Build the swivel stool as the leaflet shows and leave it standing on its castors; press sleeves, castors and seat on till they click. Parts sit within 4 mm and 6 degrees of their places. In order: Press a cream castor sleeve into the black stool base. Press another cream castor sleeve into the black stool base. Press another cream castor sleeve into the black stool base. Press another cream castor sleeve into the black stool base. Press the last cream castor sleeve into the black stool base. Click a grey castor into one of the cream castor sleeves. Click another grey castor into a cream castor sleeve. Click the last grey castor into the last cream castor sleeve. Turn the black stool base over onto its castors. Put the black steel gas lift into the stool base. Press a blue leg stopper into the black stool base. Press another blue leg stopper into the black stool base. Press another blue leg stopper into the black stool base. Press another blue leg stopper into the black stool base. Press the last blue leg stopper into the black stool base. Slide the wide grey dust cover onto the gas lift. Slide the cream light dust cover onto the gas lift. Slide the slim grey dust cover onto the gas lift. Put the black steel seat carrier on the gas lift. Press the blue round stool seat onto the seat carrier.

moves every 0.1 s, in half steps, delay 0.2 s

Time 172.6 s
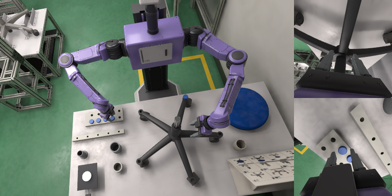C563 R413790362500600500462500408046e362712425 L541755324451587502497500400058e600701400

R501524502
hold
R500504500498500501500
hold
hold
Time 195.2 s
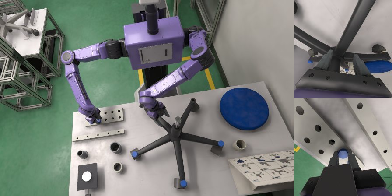C563 R388796359500600500461500408031e361718435 L503759341539588471559500581064e552679390

R525432504500502500500 L569488513517548483500e572494505
R550420507 L590486518523562477500e595498510
R576408510500504500500 L603484520527572475500e612502516
R595402514502506499500 L608486520528576473500e615504524
R611404517502508499500 L608484522528578473500e618508531
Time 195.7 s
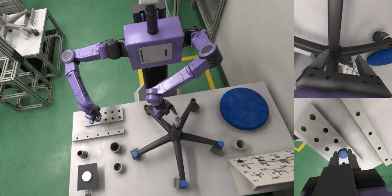C563 R394783360500600500460500408031e360719437 L516757344539587469580484557084e566678392

R623416521503508501500 L608484522528578471500e616514538
R634440521500508500500 L608484522529578470500e617520546
R641466523502506499500 L610486521529576470500e614526554
R643486524502506499500 L610486521529576470500e613530563
R641496523502506499500 L608486522528576471500e609536571
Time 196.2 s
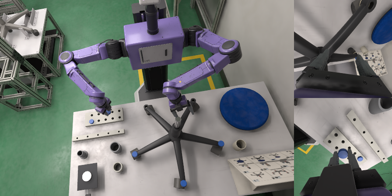C563 R416768364499600500456499410031e361713429 L536754347538586465592462508084e586680398

R623500523499506498500 L608484522528578471500e604540579
R607500518499506498500 L606484523528578473500e599544589
R601500518 L606484523530576472500e590546595
R604500517501506497500 L606486523529576470500
R613500518501506497500e578452410 L608486522528576471500
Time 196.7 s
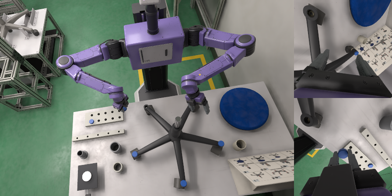C563 R441767368499600500452499412031e368699409 L558751352534586462572450452084e609687413

R620500518501506497500e588460408 L608486522528578471500
R620500520499506498500 L608486522528578471500
R614502520499508498500 L606486523528578471500
R594502517 L606486523528578471500
R570502510 L606484523529578470500
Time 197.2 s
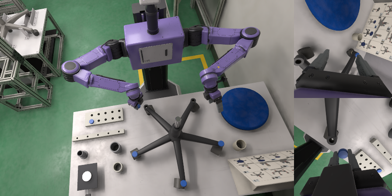C563 R466767372499600500448500414031e388688387 L583748357530587461518455413084e625699439

R541500506501502497500 L607484525529578470500
L605484525529578470500
L605486525528578471500
L604484523528578473500
L600486523526572473500
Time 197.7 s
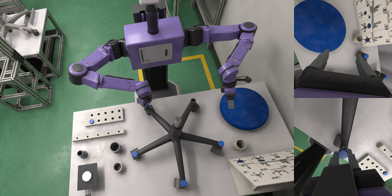C563 R475767373500600500446500416031e396685383 L602745361527589463465473410084e627706453

L592488519523566477500
L572490516518552480500
R500500500 L551492511514538486500
L530496506509522490500
L514498503
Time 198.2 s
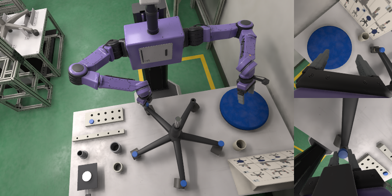C563 R476767373500600500446501416031e396685382 L621742366525591466425496434084e627711464

hold
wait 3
R500502500
R497510499
R495520498
R493524498
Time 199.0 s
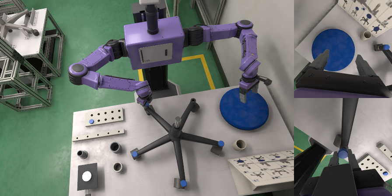C563 R476767373500600500446501416031e396685382 L624742366526591467421500439084e627711464

R493524498
R496520500
R497520499
R500518500
R500518500
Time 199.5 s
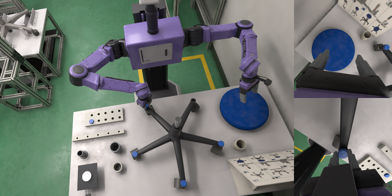C563 R475771373500600501446501416031e396687382 L624742366526591467421500439084e627711464

hold
hold
R500504500
hold
hold
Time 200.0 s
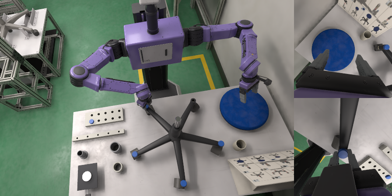C563 R475774373500600500446500416031e397688381 L624742366526591467421500439084e627711464

hold
R500504500500500500515
hold
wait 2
R498494501
R493474498
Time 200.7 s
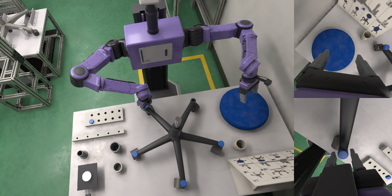C563 R475775373500600500446500416046e397688381 L624742366526591467421500439084e627711464

R477452496499500498500
R438436489496496495500e418496562
R394436484494494489500e373526602
R360444479493492488500e350556636
R345456478493492488500
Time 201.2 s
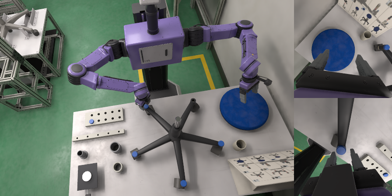C563 R471769372501600500447500415046e392686385 L624742366526591467421500439084e627711464

R357470482494494489500
R375482484495494491500
R390492485496494495500
R394498484496496495500
R382502481498496494500
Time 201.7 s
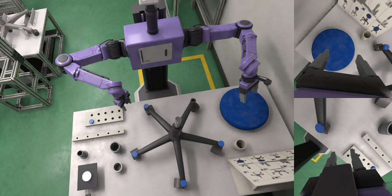C563 R441759368512599494452501413046e364704418 L624742366526591467421500439084e627712464

R372502481498496494500
R377502484496496495500
R388504486496496495500
R393512486496496495500
R388524484496496495500
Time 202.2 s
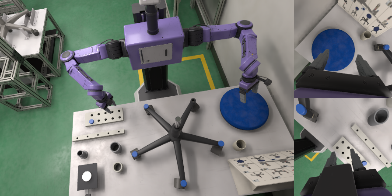C563 R417759364517598492455501411046e361720437 L624742366526591467421500439084e627712464

R383546483495496493500
R386568485495494493500
R395588486495494493500
R403598485495494493500
R412602486495496493500
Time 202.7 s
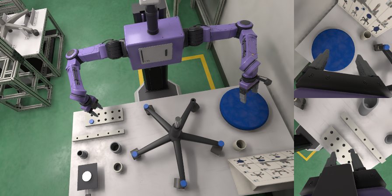C563 R397765361522597490457501410046e362727446 L624742366526591467421500439084e627712464

R419598487495496493500
R433580491
R449560495497498497500
R469534497
hold
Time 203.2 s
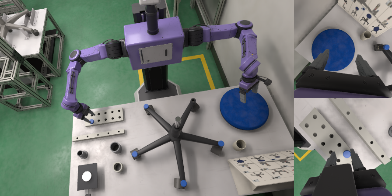C563 R380785359528595489461501408046e364733449 L624742366526591467421500439084e627712464

hold
hold
hold
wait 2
R500516500
R500532500
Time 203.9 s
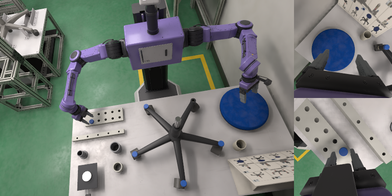C563 R376789358528595488461500408046e364734448 L624742366526591467421500439084e627712464

R500542500
R500538500
R500524500
R501512502 L500500500
hold
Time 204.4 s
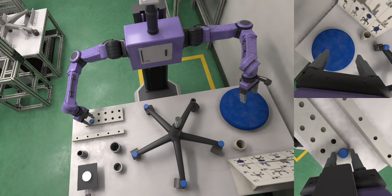C563 R376796358529595488461500408046e364734448 L624742366526591467421500439084e627712464

hold
hold
R500502500500500500460
R500502500500500500460
R500502500500500500466
hold
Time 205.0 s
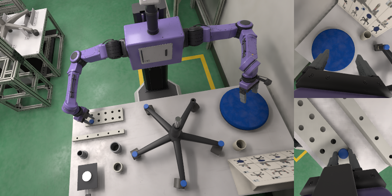C563 R376796358528595488461500408031e365735448 L624742366526591467421500439084e627712464

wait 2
R502482499e503504501
R508460497
R533436490500504500500
R563426485500506500500
R597418475500510500500
R619414469500512500500e485460461
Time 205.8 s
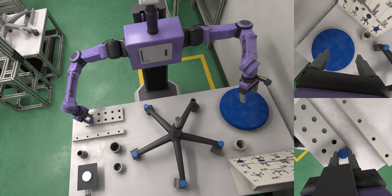C563 R377791358528595488461500408031e365734448 L623742366526591467421500439084e627711464

R632412466499512498500e486452443
R639410466499512498500e486442433
R643414466499512498500
R646422470501514497500
R652434474501514497500
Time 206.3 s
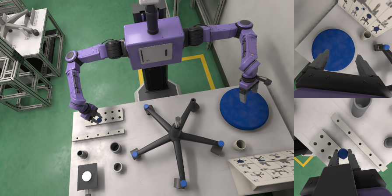C563 R400773352526595485454499411031e362725440 L624742366526591467421500439084e627711464

R659448480499514498500
R663462487499512498500
R667476492499512498500
R669486497499512498500
R670494504499512498500
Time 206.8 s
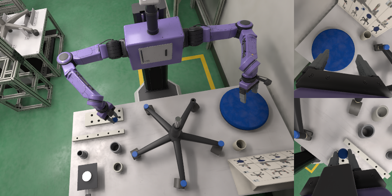C563 R431760347525595483445500416031e363705420 L624742366526591467421500439084e627712464

R670498510499512498500
R669500514499510496500e620418398
R670500521499510496500e630432407
R668500528499510496500e640442418
R668500534499512498500e649450430
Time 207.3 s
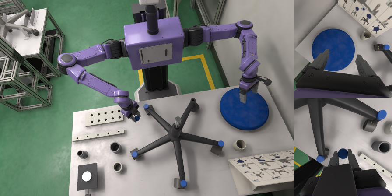C563 R465759347523596481438499421031e382682396 L624742366526591467421500439084e627712464

R666500539499512498500e656456445
R661504545499512498500e658466459
R654508548499512498500e654474473
R643512552499512498500e646482487
R635512553499512496500e639490496
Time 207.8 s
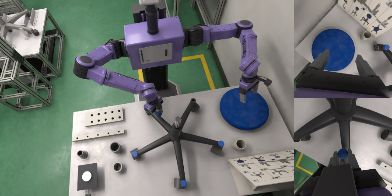C563 R499759354521595479432499427031e413671382 L624742366526591467421500439084e627711464

R626516554499512496500e632496505
R623518555499512498500e631502514
R619520558499512498500e629508521
R618520561499512498500e626514528
R613520559499512498500e616520532
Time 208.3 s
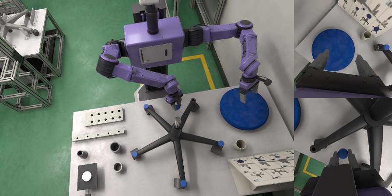C563 R526763365520595477426500433031e442669381 L624742366526591467421500439084e627711464

R605520555499510498500e606524533
R587516545499508498500e583526529
R566512533499506498500e557526517
R539506518e530520506
hold
